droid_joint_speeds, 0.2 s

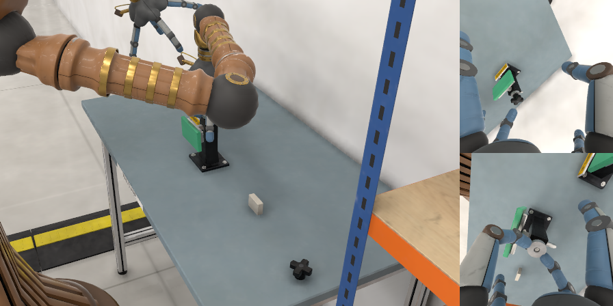R joints 36 77 -89 114 79 -96 100, 595 -71 152, 0 0 -100, 92 -40 0, 32, tips 0 -26 162, 116 0 177, 0 25 162, -129 0 171. L joints 69 108 -97 139 62 -66 -10, 619 296 268, 54 6 -84, -2 100 6, 141, tips 0 81 179, 146 0 157, 0 -80 179, -146 0 157. Torso joints 380. Base. Camera 45 -1270 826, 39 76 -52, 89 -45 2

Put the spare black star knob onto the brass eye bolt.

[0.00, -0.02, -0.07, -0.02, -0.05, 0.06, -0.01, 0.91, 0.000, 0.000, 0.000, 0.000, 0.000, 0.000, 0.000, 0.000, 0.000, 0.000, 0.000, 0.000, 0.00, 0.00, 0.00, 0.00, 0.00, 0.00, 0.00, 0.28, 0.000, 0.000, 0.000, 0.000, 0.000, 0.000, 0.000, 0.000, 0.000, 0.000, 0.000, 0.000, 0.000, 0.000, 0.000, 0.00]
